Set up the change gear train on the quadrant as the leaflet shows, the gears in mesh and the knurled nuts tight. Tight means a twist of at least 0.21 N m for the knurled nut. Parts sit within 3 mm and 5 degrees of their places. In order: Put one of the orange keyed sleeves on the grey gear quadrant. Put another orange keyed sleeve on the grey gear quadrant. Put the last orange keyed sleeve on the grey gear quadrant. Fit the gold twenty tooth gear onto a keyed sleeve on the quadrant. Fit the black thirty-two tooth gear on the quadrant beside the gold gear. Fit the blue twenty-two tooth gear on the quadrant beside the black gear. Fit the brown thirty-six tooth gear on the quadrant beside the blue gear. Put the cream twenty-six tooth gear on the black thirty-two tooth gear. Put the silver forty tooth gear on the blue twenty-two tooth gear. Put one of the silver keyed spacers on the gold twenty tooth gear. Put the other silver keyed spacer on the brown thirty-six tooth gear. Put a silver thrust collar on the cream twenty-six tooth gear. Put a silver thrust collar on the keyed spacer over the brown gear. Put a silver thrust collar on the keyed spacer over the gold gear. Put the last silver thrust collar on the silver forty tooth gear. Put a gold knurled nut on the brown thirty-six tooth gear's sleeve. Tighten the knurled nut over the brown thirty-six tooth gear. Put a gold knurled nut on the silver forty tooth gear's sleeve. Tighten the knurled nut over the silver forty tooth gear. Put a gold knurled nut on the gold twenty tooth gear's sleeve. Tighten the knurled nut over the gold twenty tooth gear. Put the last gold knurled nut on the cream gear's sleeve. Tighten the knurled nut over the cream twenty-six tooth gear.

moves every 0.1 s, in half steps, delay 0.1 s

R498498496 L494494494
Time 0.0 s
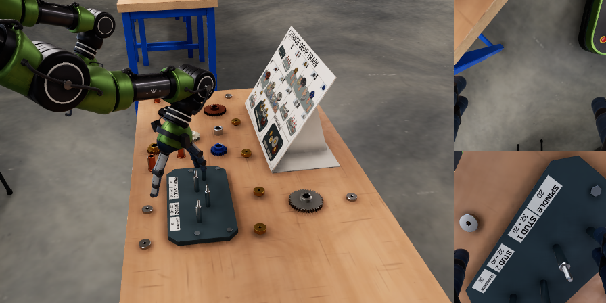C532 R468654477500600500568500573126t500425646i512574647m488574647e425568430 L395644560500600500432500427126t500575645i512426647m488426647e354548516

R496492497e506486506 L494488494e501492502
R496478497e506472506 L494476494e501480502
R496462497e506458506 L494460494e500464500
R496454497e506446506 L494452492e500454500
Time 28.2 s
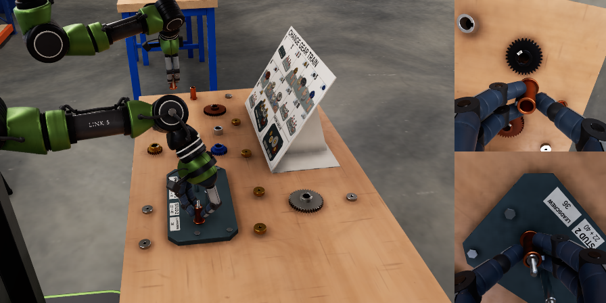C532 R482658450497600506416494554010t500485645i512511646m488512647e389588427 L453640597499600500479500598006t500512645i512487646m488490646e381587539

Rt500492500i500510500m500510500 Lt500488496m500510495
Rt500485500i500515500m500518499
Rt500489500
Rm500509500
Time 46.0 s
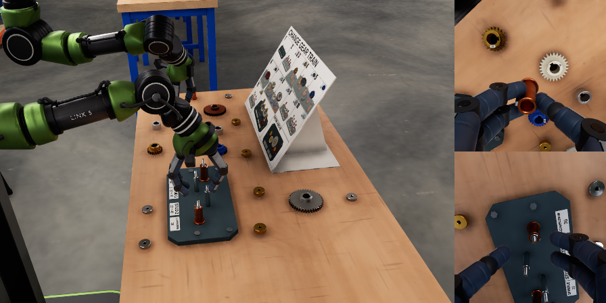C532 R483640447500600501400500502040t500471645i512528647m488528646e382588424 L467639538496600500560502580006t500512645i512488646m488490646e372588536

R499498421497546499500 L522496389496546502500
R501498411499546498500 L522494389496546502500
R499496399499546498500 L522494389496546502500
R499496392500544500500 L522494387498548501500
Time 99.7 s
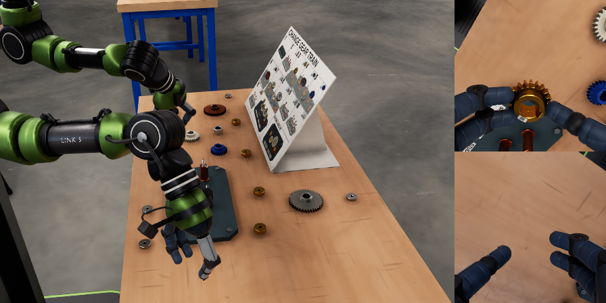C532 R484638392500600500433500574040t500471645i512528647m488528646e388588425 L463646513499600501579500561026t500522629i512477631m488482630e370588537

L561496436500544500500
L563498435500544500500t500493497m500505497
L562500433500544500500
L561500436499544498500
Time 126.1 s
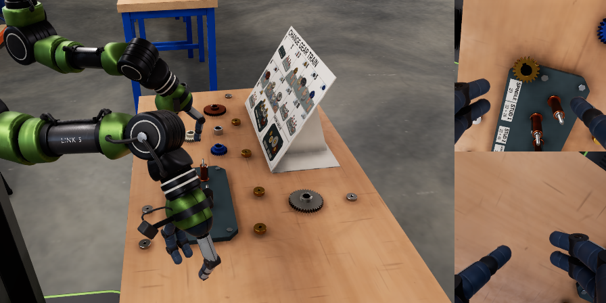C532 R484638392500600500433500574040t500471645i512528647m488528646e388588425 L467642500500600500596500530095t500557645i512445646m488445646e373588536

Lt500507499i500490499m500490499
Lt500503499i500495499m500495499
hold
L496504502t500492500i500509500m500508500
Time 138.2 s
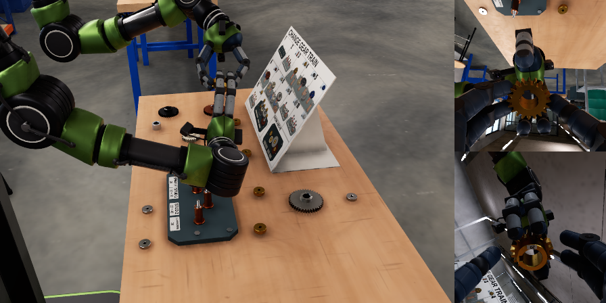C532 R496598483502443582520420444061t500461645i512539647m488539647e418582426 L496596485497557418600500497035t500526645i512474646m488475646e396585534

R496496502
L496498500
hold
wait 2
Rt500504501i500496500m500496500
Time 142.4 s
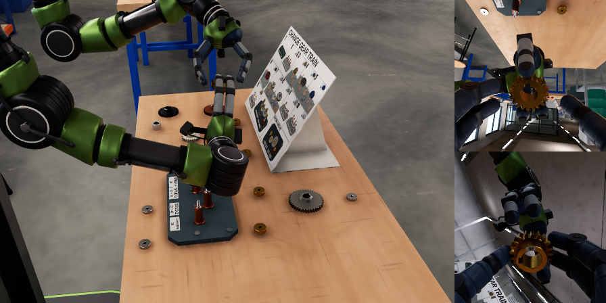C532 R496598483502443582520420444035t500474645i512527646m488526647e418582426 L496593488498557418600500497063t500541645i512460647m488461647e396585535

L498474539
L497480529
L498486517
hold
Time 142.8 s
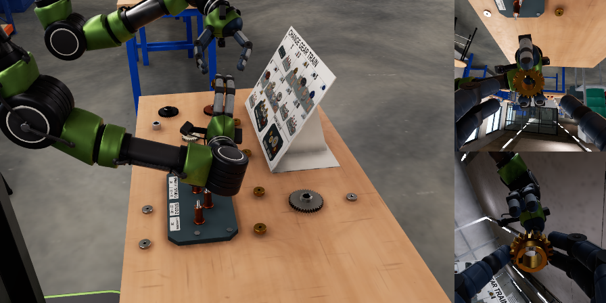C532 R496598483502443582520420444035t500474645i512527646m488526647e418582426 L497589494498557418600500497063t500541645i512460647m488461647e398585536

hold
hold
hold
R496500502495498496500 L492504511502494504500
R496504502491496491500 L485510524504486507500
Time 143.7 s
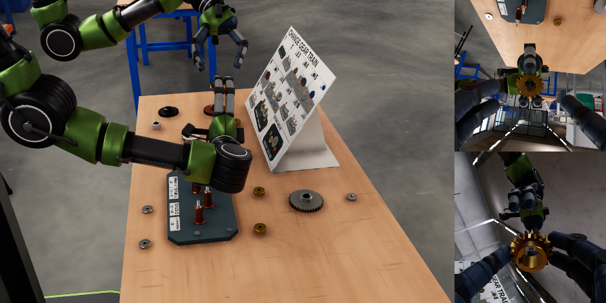C532 R495599483496448586517415450035t500474645i512526646m488526647e419582426 L494591500503559419599506508063t500541645i512460647m488461647e393586537

R493512504474488477500 L462526561509460520500
R494512506473486476500 L464526560509460520500
R494514506473486476500 L464526560509460520500
R494514506473486476500 L465526562511460521500
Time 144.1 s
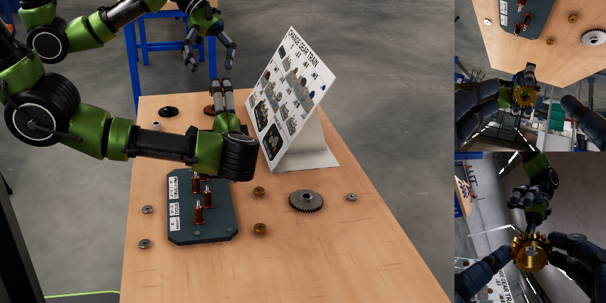C532 R494602484485462591509408463035t500474645i512526646m488526647e421581426 L489595510513563424594516529063t500541645i512460647m488461647e384587537

R493514504473488476500 L467526561511460521500
R493512504473488476500 L467526561511460521500
R491512505473488476500 L467528562509460520500
R492512506473486476500 L465530562509460520500
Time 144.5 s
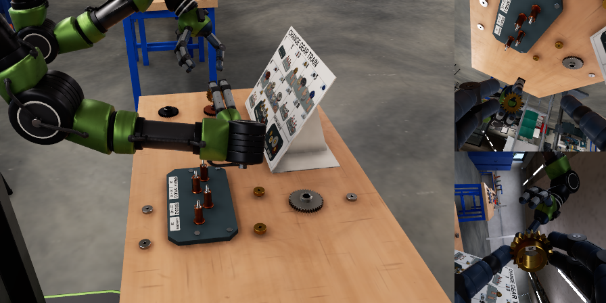C532 R493605485474478594498403477035t500474645i512526646m488526647e423580426 L484600520521569431583524550063t500541645i512460647m488461647e378588536

R492512506473486476500 L464530564509460522500
R492514506473486476500 L461526564511460521500
R493514504473488476500 L463526563511460521500
R493514504473488476500 L464526560509458522500
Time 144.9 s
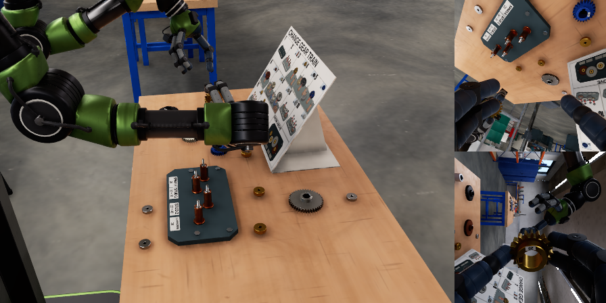C532 R492608486465496594486401491035t500474645i512526646m488526647e423580427 L479605531527575440567530568063t500541645i512460647m488460647e373588535

R493512504473488476500 L466526559509458520500
R491512505474486477500 L466526559509460522500
R491512505474486477500 L466528559511460521500
R494514506474486477500 L467528561511460521500
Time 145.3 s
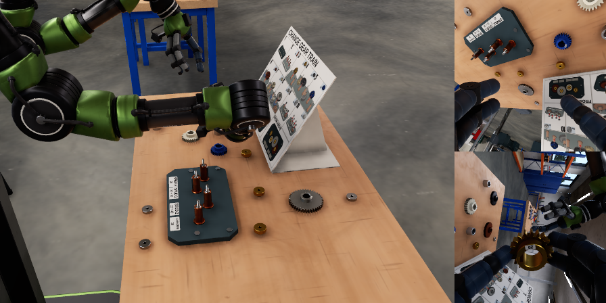C532 R491610486460514590474404504034t500474645i512526646m488525646e423580429 L474609540531581450546533582063t500541645i512460647m488460647e369588534

R494514506473488476500 L467530561509460522500
R494514506473488476500 L467530561509460520500
R492512506473488476500 L468526560509460520500
R492512506473486476500 L468524560511460521500
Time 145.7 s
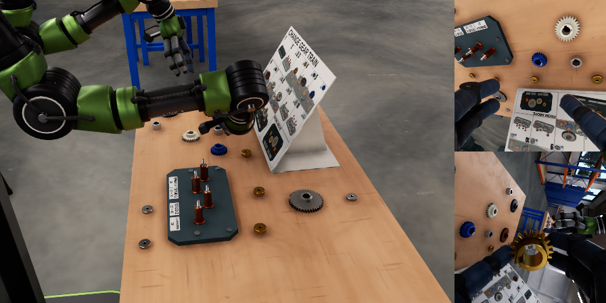C532 R490613487456532584461409515034t500474645i512526646m488525646e422581431 L469614550530587461523533592064t500541645i512460647m488460647e369587534

R491512505473486476500 L470522559511460521500
R491514505473488476500 L467524558509460522500
R489514506473488476500 L466528556509460522500
R489514506473488476500 L465530557509460522500
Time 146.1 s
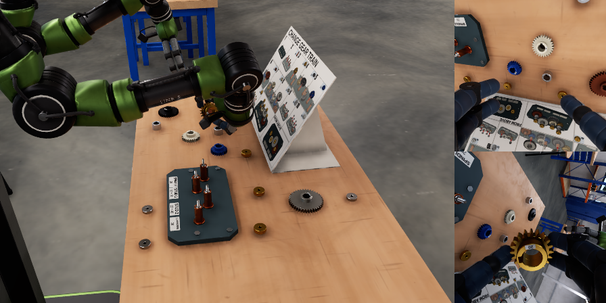C532 R489616488456550575448418524034t500474645i512526646m488525646e420581433 L464618560528592472499529596064t500541645i512460647m488460647e370588534

R490514507473486476500 L464528560511458521500
R492514506474486477500 L465526562511458521500
R492514506474486477500 L467526561509460522500
R491514505473488476500 L469528562509460522500
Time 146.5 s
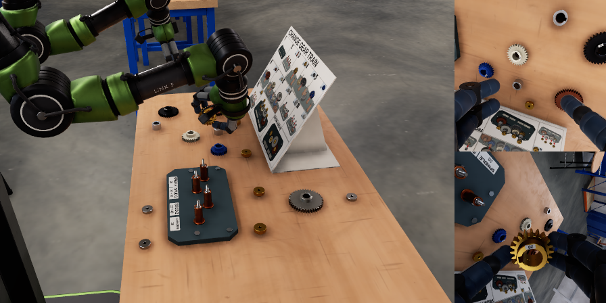C532 R488619489459565563436430531034t500474645i512526646m488525646e417582435 L459623570522596483474523594064t500541645i512460647m488460647e372588534

R489514506473488476500 L469528562509460522500
R489514506473488476500 L469530562511460521500
R489512506473486476500 L467534561511460521500
R489514506473486476500 L467540558509460520500
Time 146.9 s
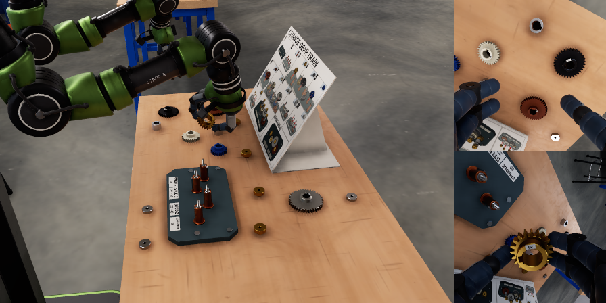C532 R487622490464579550426443536034t500474645i512526646m488525646e414583437 L454628580513599491452514587064t500541645i512460647m488460647e377588536

R489514506473486476500 L468558555509462520500
R489516506473488476500 L472574549508466519500
R489516506474488477500 L479582538507476512500
R488518507474488477500 L488578524504484507500
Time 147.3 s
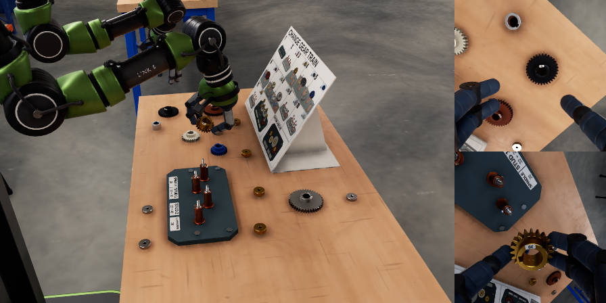C532 R486625490472589535417459537034t500474645i512526646m488525646e411583438 L449636589503600497434504575064t500541645i512460647m488460647e382587539

R488520507473486476500 L493566513504492503500
R487522505473486476500 L493552504
R487526505473486476500 L493538499
R487532505473488476500 L494524497
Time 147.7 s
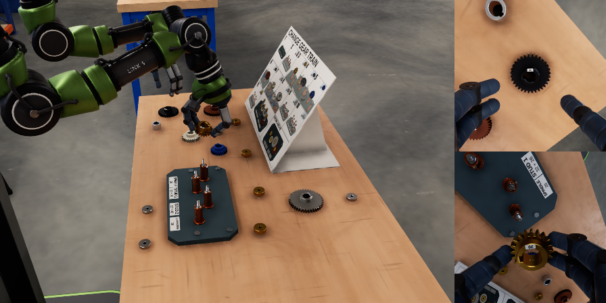C532 R485628491482596520410476536034t500474645i512526646m488525646e407584439 L448648593500600499429500570064t500541645i512460647m488460647e384587540

R488544507476488476500 L496512497500500500500
R489552506477488478500
R491556505483490484500
R494552501490494489500 L499500498
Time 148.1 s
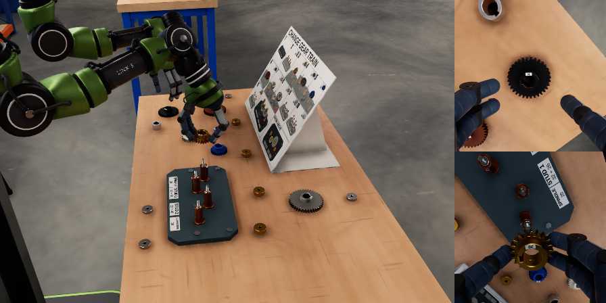C532 R483635492493600505405492532034t500474645i512526646m488525646e403585440 L447651593500600500429500570064t500541645i512460647m488460647e384587540

R496544500
R496536497
R496526497
R498516496
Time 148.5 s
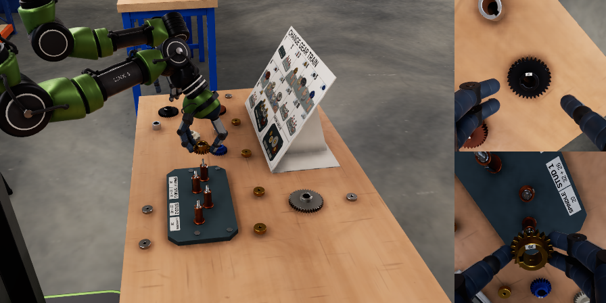C532 R483643492498600501404498529034t500474645i512526646m488525646e402585440 L447651593500600499429500570064t500541645i512460647m488460647e384587540

hold
R499502498
hold
hold
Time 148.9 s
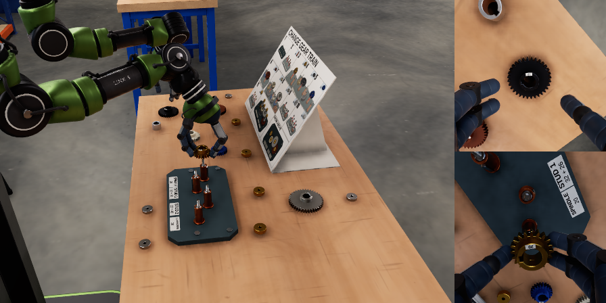C532 R483645492498600501404498529034t500474645i512526646m488525646e402585440 L447651593500600499429500570064t500541645i512460647m488460647e384587540

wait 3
R498498496 L498498496
hold
hold
R499502498
R499506498500502500500
R499512498500504500500 L499498498
R499516498
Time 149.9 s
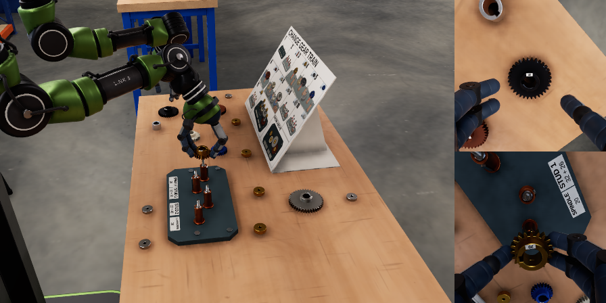C532 R483645492498600501404498529034t500474645i512526646m488525646e402585440 L447651593500600499429500570064t500541645i512460647m488460647e384587540

R497520499500506500500
R496520497
R496518497502506499500
R498516496
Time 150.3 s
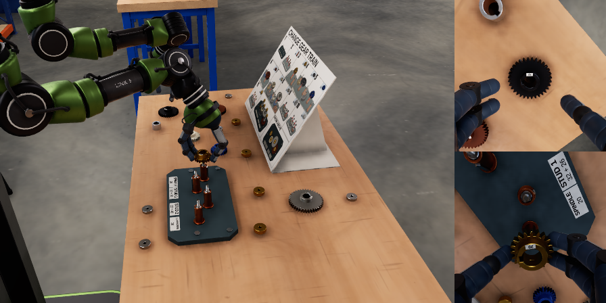C532 R483648492498600501405498532034t500474645i512526646m488525646e403585440 L447651593500600499429500570064t500541645i512460647m488460647e384587540

R498512496502504499500
R498510496
R499506498
R499504498
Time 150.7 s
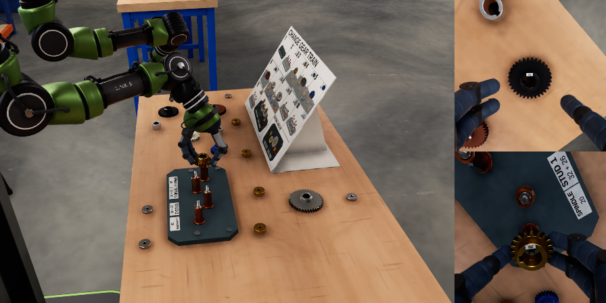C532 R483651492498600502406498534034t500474645i512526646m488525646e403585440 L447651593500600499429500570064t500541645i512460647m488460647e384587540

hold
hold
hold
R497500499
R498500501
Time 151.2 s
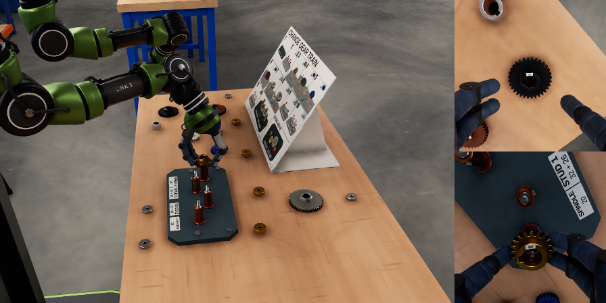C532 R483652492498600502406498534034t500474645i512526646m488525646e403585440 L447651593500600499429500570064t500541645i512460647m488460647e384587540

R498502501
R500504500
R499506498
R498508496
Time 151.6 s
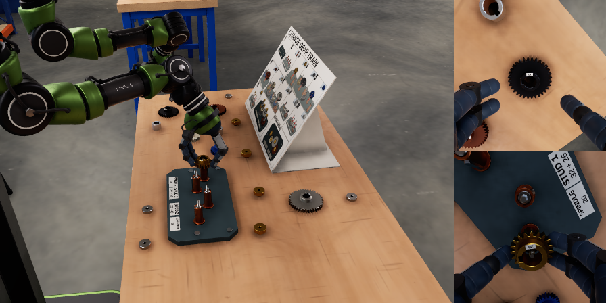C532 R483652492498600502406498534034t500474645i512526646m488525646e403585440 L447651593500600499429500570064t500541645i512460647m488460647e384587540

R498508496
R496508497
R497508499
R497506499
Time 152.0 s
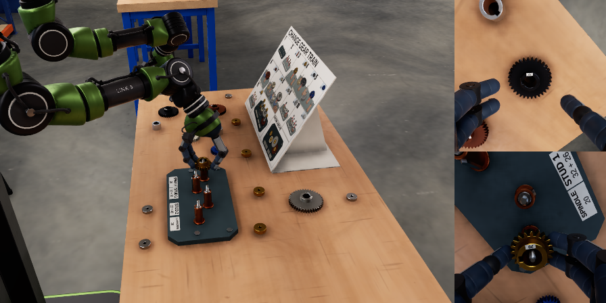C532 R483654492498600502406498534034t500474645i512526646m488525646e403585441 L447651593500600499429500570064t500541645i512460647m488460647e384587540

R499504498
hold
hold
hold
R498502496
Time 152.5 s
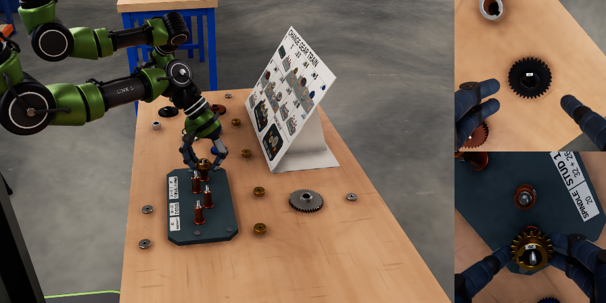C532 R483655492498600502406498534034t500474645i512526646m488525646e403585441 L447651593500600499429500570064t500541645i512460647m488460647e384587540

R498506496
R496514497
R496518497
R497522499
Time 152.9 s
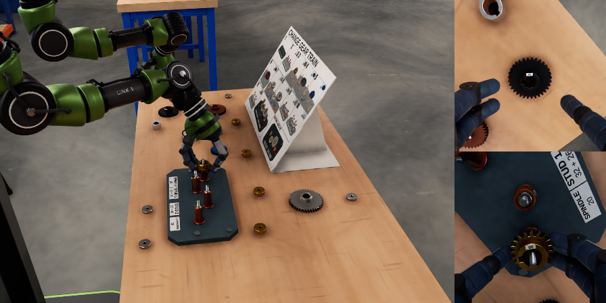C532 R483656492498600502406498534034t500474645i512526646m488525646e403585441 L447651593500600499429500570064t500541645i512460647m488460647e384587540

R497520499
R497520499
R496518497
R496516497
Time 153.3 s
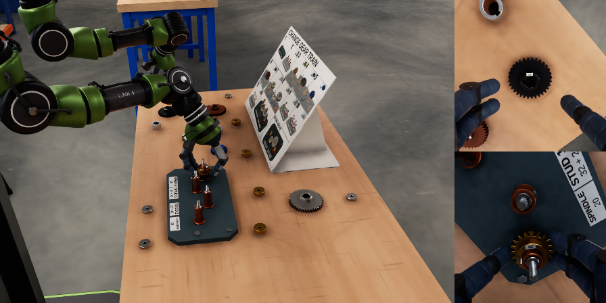C532 R483660492498600502406498534034t500474645i512526646m488525646e404585441 L447651593500600499429500570064t500541645i512460647m488460647e384587540

R499512498
hold
hold
R499500498
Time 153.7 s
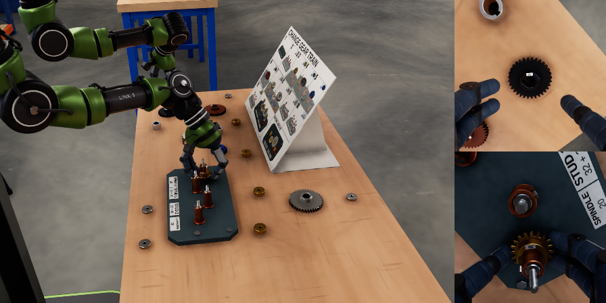C532 R483662492498600502406498534034t500474645i512526646m488525646e404584442 L447651593500600499429500570064t500541645i512460647m488460647e384587540

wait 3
Rt500506499i500494499m500495499
Rt500501500i500499500m500499500
Rt500499500i500502500m500502500
Rt500498500i500503500m500503500
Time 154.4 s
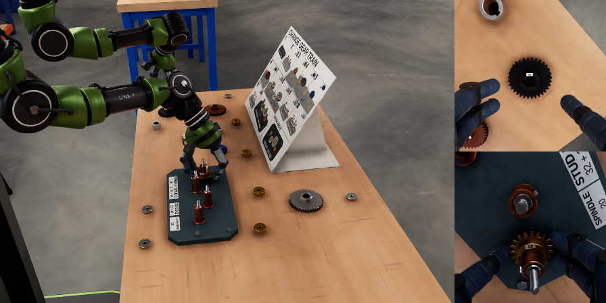C532 R483662492498600502406498534036t500473646i512527647m488526647e405584442 L447651593500600499429500570064t500541645i512460647m488460647e384587540

Rt500497500i500504500m500504500
Rt500493500i500506500m500507500
Rt500493500i500506500
Rt500495500i500503500
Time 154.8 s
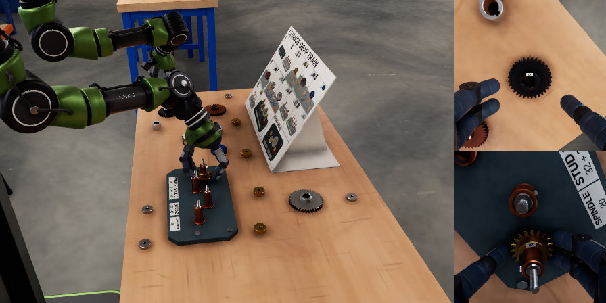C532 R483662492498600502406498534046t500468646i512532647m488531647e405584442 L447651593500600499429500570064t500541645i512460647m488460647e384587540

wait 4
Lt500502501i500498501m500498501
Lt500510502i500490502m500490502
Lt500520502i500481502m500481502
Lt500526501i500473500m500472500
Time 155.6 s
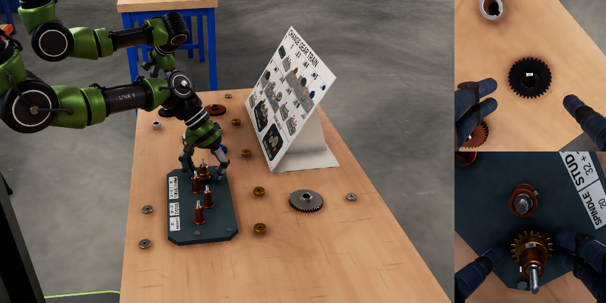C532 R483662492498600502406498534052t500465645i512534647m488534647e405584442 L447651593500600499429500570075t500547647i512455648m488455648e384587540

Lt500523499m500479499
Lt500516497i500484497m500484497
Li500492498m500492498
Lt500503499
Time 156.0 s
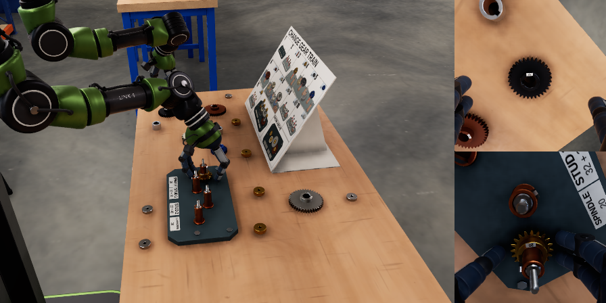C532 R483662492498600502406498534052t500465645i512534647m488534647e405584442 L447651593500600499429500570126t500573646i512429647m488429647e384587540

hold
R499490498 L498500496t500491500i500509500m500509500
R499474498 L498502496t500488500i500512500m500512500
R501446497 L498508496t500489500i500511500m500511500
R502418499 L499512498t500489500i500511500m500511500
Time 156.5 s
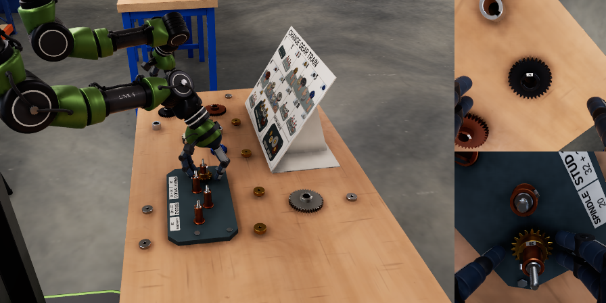C532 R483661492498600502406498534052t500465645i512534647m488534647e404584442 L447651592500600499429500570116t500568646i512434647m488434647e384587540

R500398500 L499516498t500489500i500511500m500511500
R500388500 L499518498t500489500i500511500m500511500
R500392487 L499518498t500489500i500511500m500511500
R501402463498504501500 L500518500t500489497i500511496m500511497
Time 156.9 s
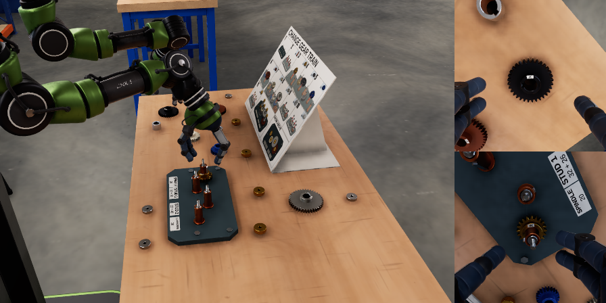C532 R484647492498600502406498534052t500465645i512534647m488534647e403585440 L447654592500600499429500570090t500554646i512447647m488447647e384587540

R502426436498508501500 L498520501t500489493i500511492m500511493
R501456411498512501500 L497520499t500488487i500513486m500512487
R498482394500516500500 L497520499t500488486i500512487m500512486
R496498386499516498500 L497520499t500488490i500511491m500511490
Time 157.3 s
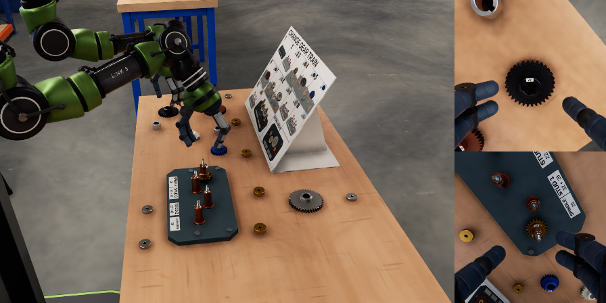C532 R484634485498600501407498537052t500465645i512534647m488534647e401586437 L448657593500600499429500570061t500540639i512463639m488462640e385587540

R494504381499516498500 L498522501t500495498i500499500m500499500
R493506379497516499500 L498522501t500498498i500501499m500501499
R494506378497516499500 L497522499t500496499i500504499m500504499
R495506380497518499500 L499520498i500502498m500503497
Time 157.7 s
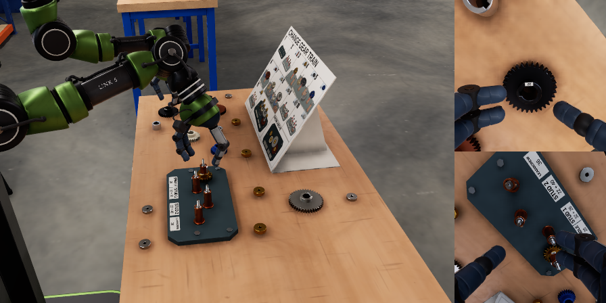C532 R484634467499600501411498545052t500465645i512534647m488534647e394587430 L447661593500600499429500570045t500530631i512469632m488468633e385587541

R497506379499518498500 L498518496t500496500i500505499m500504499
R499506378499518498500 L501516497t500498499i500502499m500502499
R499506378500516500500 L501514497t500495498i500505499m500505499
R500504380500516500500 L499510498t500499500i500501500m500501500
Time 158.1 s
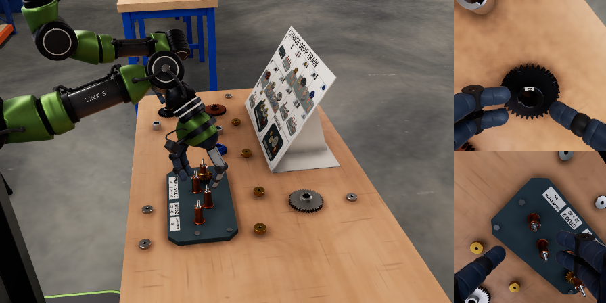C532 R484635448499600501416499554052t500465645i512534647m488534647e388588426 L448664593500600499429500570035t500526629i512474630m488473630e386587541

R498504381497516499500 L498506501t500496499i500502500m500502500
R499502378497516499500 L498504501t500502501i500500501m500500501
R499502378497516499500
R499502378497516499500
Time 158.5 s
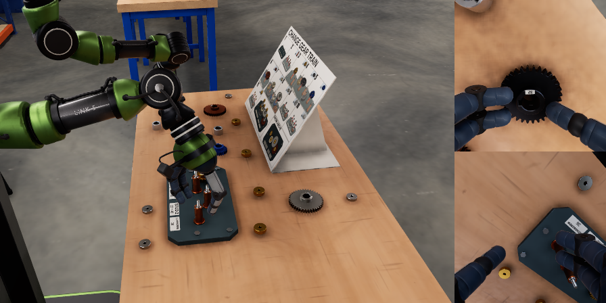C532 R484636429499600501421498561052t500465645i512534647m488534647e385588425 L448666593500600499429500570030t500523628i512476630m488475630e387587542

R498504381497518499500 L497500499
R499504383497518499500
R499502392499516498500
R501502407499514498500
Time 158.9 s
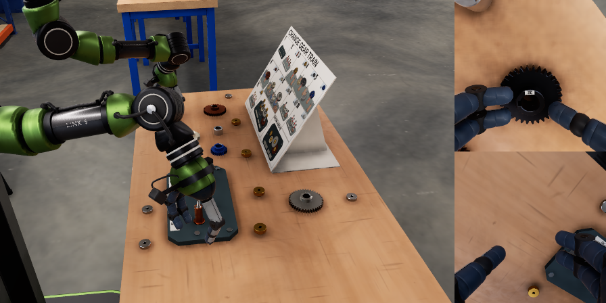C532 R484637410499600501427499568052t500465645i512534647m488534647e385588426 L448666593500600499429500570033t500525629i512476631m488475631e387587542

R499502426499512498500
R500500441
R499500455498506501500
R498500467498504501500
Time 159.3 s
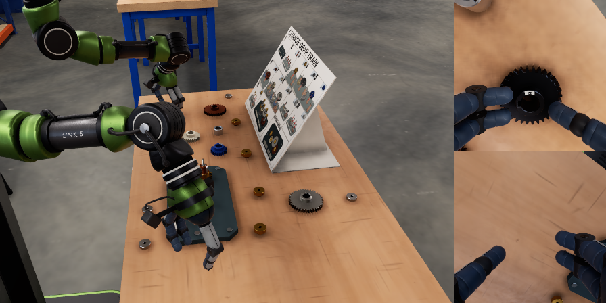C532 R484637397500600501432499573052t500465645i512534647m488534647e387588425 L448666593500600500429500570033t500525629i512476631m488475631e387587542

R498502479
hold
hold
hold
